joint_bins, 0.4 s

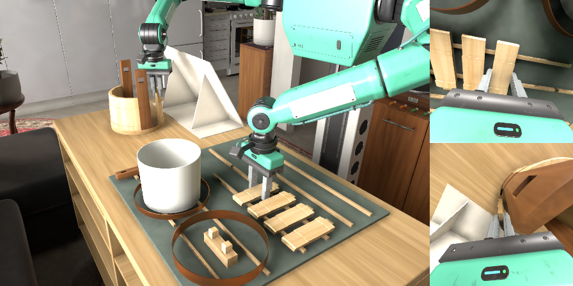R joints 99 66 -119 106 -91 69 -2, 529 -395 130, -1 2 -100, 66 -75 -2, 10. L joints 83 33 -112 91 -97 64 -128, 596 171 29, 0 0 -100, -15 -99 0, 41. Torso joints 774. Base. Camera 1166 651 541, -59 -67 -45, -75 66 0

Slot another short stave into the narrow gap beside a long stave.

128 128 128 128 128 128 128 1 128 127 128 127 128 128 128 72 128 128 128 128
